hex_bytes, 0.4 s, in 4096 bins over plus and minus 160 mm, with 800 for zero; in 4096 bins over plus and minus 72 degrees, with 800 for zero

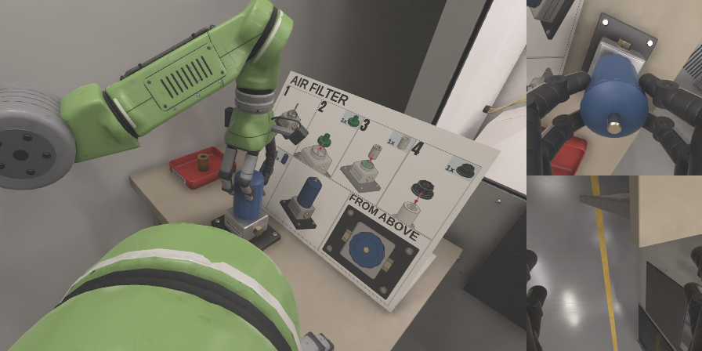R 48 340 90, 27 94 21, 73 -34 59, 126, tips 18 -74 147, 18 74 147, -18 74 147, -18 -74 147. L 1 331 438, 0 100 0, -44 0 -90, 40, tips 18 28 146, 18 -28 146, -18 -28 146, -18 27 146. Base. Camera 1338, 5 58 81, 100 -8 0

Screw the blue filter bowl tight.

8008008008008008000008008008008008008008008008008008008008038038017FC7FBC36D418027497B98008F878C8008F478C80071278C800800800
